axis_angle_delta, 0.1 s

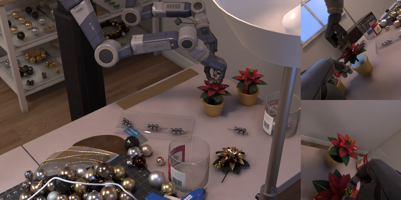R 579 60 159, 1 1 -100, 73 69 1, 5, tips 15 32 125, 16 59 126, 7 45 64, -10 42 57, -22 41 52. L 437 204 124, 28 -25 -93, -69 61 -38, 88, tips 15 5 124, 24 -98 126, 6 -98 126, -10 -40 66, -22 -39 59. Base. Camera 1375 -1289 1234, -51 61 -60, 78 62 -3

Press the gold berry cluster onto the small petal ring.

right position: 0.0 0.0 0.2; rotation: 0.67 -0.74 0.05 0.1; gripper: 0.0; thumb: 0.0 0.4 -0.1; index: 0.1 -0.5 -0.1; middle: 0.0 -0.1 0.4; ring: 0.0 -0.1 0.2; little: 0.0 -0.1 0.2
left position: 0.0 0.0 0.0; thumb: 0.0 0.0 0.0; index: 0.0 0.0 0.0; middle: 0.0 -0.1 0.0; ring: 0.0 0.0 0.0; little: 0.0 0.0 0.0
base: 0.0 0.0 0.0
